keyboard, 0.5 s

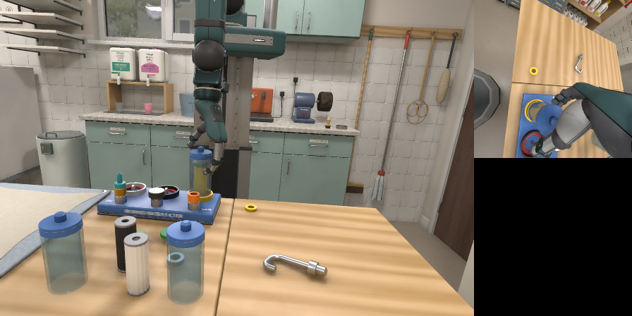R -82 185 683, -44 86 27, 57 50 -65, 83, tips 15 -2 124, 21 96 125, 4 96 125. Base. Camera 325, 1 26 96, 100 -5 0

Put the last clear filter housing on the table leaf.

> r3 w1 k25 e40 l14 x1
